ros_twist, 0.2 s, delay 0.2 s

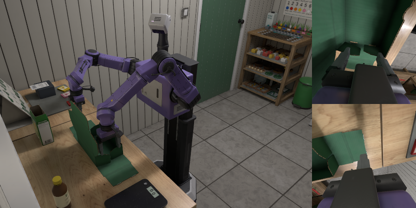R 498 -202 108, 0 -9 -100, -3 -100 9, 0. L 502 162 82, 0 0 -100, -100 2 0, 82. Base. Camera 903 1035 904, -53 -67 -52, -79 61 1

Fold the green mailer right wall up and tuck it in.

right_twist: {linear: {x: -0.003, y: -0.026, z: -0.153}, angular: {x: 0.26, y: -0.03, z: 0.00}}
right_gripper: {position: 0.000}
left_twist: {linear: {x: 0.000, y: 0.000, z: 0.000}, angular: {x: 0.00, y: 0.00, z: 0.00}}
left_gripper: {position: 0.082}
cmd_vel: {linear: {x: 0.000, y: 0.000}, angular: {z: 0.00}}
